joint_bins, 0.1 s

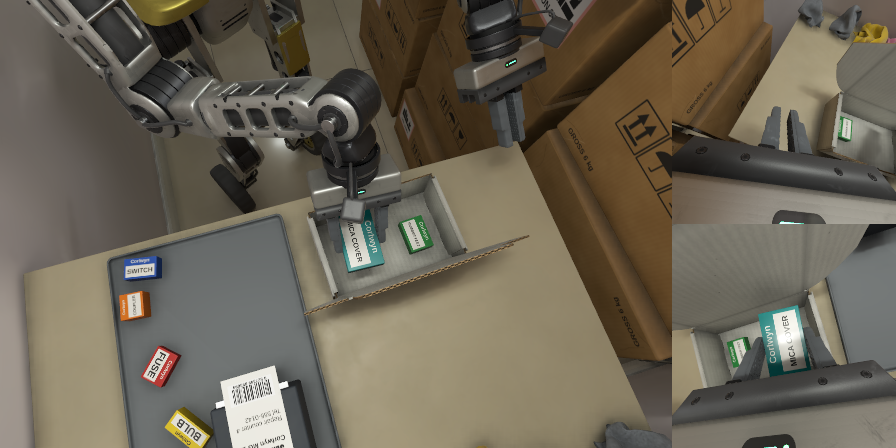R joints 30 0 -27 91 -11 -100 51, 534 -133 103, 44 -24 -87, -47 -88 1, 53. L joints 30 26 -37 101 17 -63 29, 576 135 133, 74 -18 -64, -23 -97 0, 11. Torso joints 467. Base. Camera 607 -250 642, -20 19 -96, 67 74 1

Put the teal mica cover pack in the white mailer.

131 124 126 120 128 133 127 109 128 128 128 128 128 128 128 26 128 128 128 128
